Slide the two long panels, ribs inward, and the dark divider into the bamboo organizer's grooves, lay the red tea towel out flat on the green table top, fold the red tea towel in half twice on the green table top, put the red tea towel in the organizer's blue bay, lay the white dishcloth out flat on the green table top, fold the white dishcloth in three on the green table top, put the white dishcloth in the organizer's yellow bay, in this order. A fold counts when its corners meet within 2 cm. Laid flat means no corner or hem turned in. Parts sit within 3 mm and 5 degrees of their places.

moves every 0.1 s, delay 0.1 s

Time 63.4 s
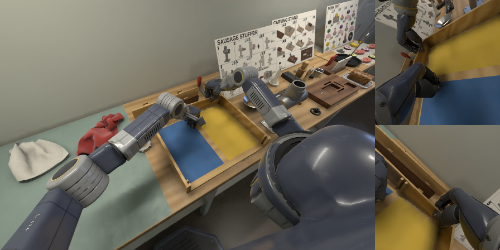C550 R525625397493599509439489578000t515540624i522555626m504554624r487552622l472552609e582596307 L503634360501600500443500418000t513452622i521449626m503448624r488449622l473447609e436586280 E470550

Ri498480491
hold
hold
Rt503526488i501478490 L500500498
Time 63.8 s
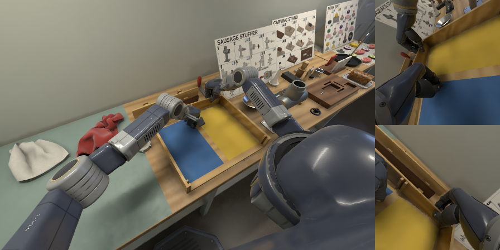C550 R525625397493599509439489578000t514540623i518555626m504554624r487552622l472552609e582596307 L502634360501600500443500418000t513452622i521449626m503448624r488449622l473447609e436586280 E470550

L499501498
L499503498
L499504498
L500506498
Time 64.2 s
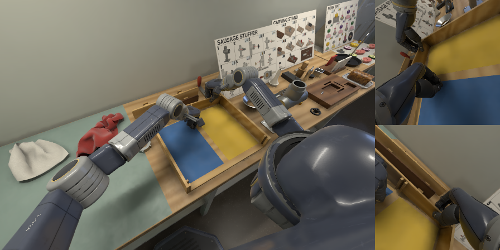C550 R525625397493599509439489578000t515540624i520555626m504554624r487552622l472552609e582596307 L502634360501600500443501418000t513452622i521449625m503448624r488449622l473447609e436586279 E470550

L500509497
L499511497
L499514496
L499515496
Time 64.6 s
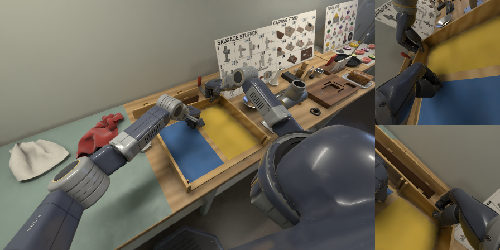C550 R525625397493599509439489578000t515540624i520555626m504554624r487553622l472552609e582596307 L503635361502600501443502418000t512452622i521452625m503447624r488449622l473447609e436587280 E470550

L498515496
hold
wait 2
R499497498
R500496498500500499500
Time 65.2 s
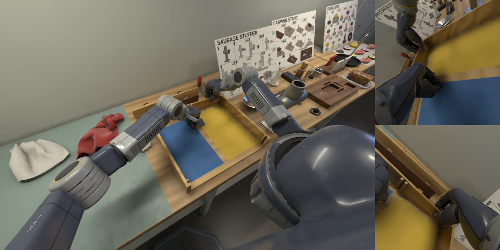C550 R525625397493599509439489578000t515540624i520555626m504554624r487553622l472552609e582596308 L503635361502600501443502418000t512452622i521453624m503448624r488449622l473447609e437587280 E470550

R500494498
R500493498501500499500
R499491498
R499489498501500499500
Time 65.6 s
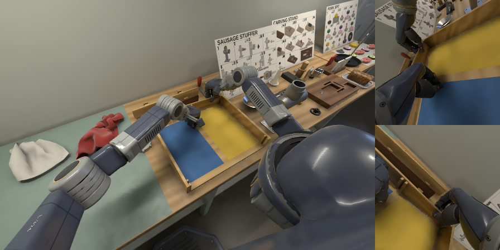C550 R525625397495599509439490578000t515540623i520556626m504554624r487553622l472552609e582596307 L503635361502600501443502418000t512452622i521453624m503448624r488449622l473447609e437587280 E470550

R499488498
R499488498502500499500m501490494
hold
hold
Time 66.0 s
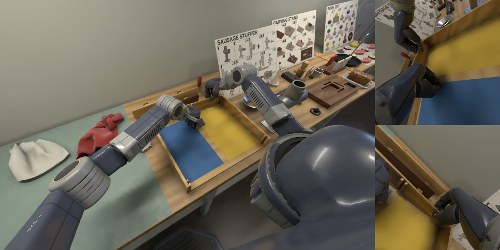C550 R525624397497599509439490578000t515540623i520556626m504555624r487553622l472552609e582595308 L503635361502600501443502418000t512452622i521453624m503448624r488449622l473447609e436587280 E470550

hold
R500493499t501513495i500488495m500495497r500499500 L498513495e501501501
Rt499500500i499500500m499500500r500501500 L498511495
Rt500499500i500502500m500502500r500502500l500502500 L498507495
Ri500501500m501500500r500501500l500501500 L498502495
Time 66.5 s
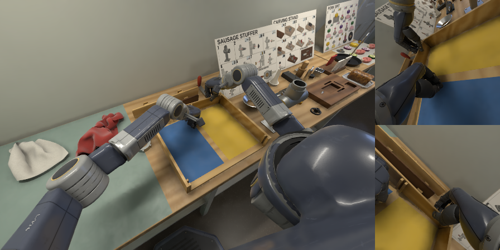C550 R525622397496599510439490578003t515538624i520558626m504556625r487554622l472552609e583595308 L503634361502600501443502418000t512451622i521452625m503447624r488449622l473447609e436585280 E470550

Rt500499500i500501500m501501500r500502500l500502500 L499498496
Rt500500499r500501500 L500494497
Rt500491500i500509499m500510500r500511500l500511500 L499492498
R499499498t500487500i501510499m500511500r501510499l500516500 L499494498
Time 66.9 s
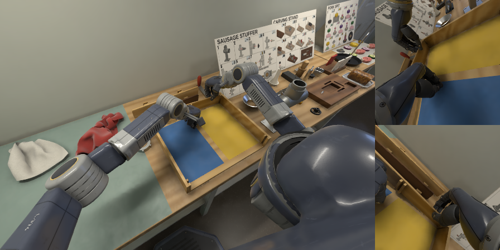C550 R525622397496599510439490578008t515536624i520560626m504559625r487558622l472556609e583594308 L503632360501600500443500418000t512451622i521451625m503447624r488449622l473447609e435585280 E470550

Rt500489500i501508499l500513500
Rt500495501i501503500r501505500l500507500
L500499499
Rt500501500
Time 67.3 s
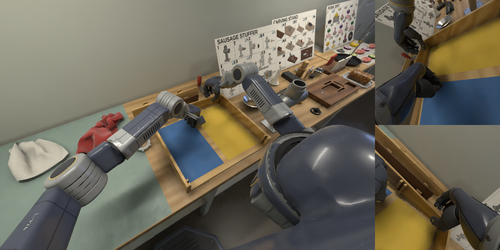C550 R525622397496599510439490578027t515525624i521568625m504567625r488566622l472569609e583594308 L503632360501600500443500418000t512451622i521451625m503447624r488449622l473447609e435584280 E470550

Rt500501500
hold
R499499498
hold
R499499498
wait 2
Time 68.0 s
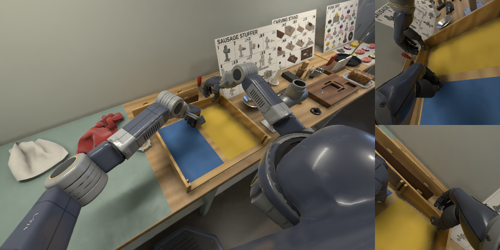C550 R525622397496599510439490578026t515526625i521568625m504568625r488568622l472569609e583595308 L503632360501600500443500418000t512451622i521451625m503447624r488449622l473447609e435584281 E470550

L497494499500498500500t506479489i498515493
Rr500501500l500501500 L495488499500496500500t506482491i499512494m501506497
R499500499500500501500 L491479499500492500500t505489495i498508496m501503498r500498500l500498500
R499501499499500502500t500499500m500501501l500501500 L488471499500489500500t503503500i498499499m501500500r500496500l500496500
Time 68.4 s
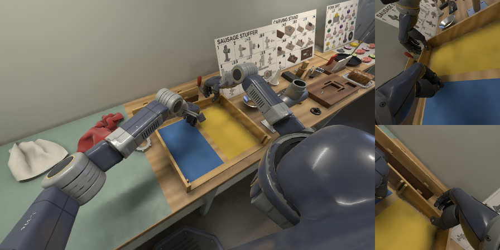C550 R525622397496599510439489578026t515526625i521568625m504568625r488568622l472570609e583595308 L501627360501600500448500414000t513450621i523452624m503446625r488449622l473447609e433583281 E470550

R500501499 L486469500500487501500t502514503i498490502m500495501r500493500l500494500
R500501498500500501500 L485471501500486501500i500492501m501498500r500495500e493485504
R499501498500500501500e501498500 L485477502501486500500t503515503i500490501m500495500r500493500l500494500
L484484502501486500500t502507501i500495500m500497500r500496500l500496500
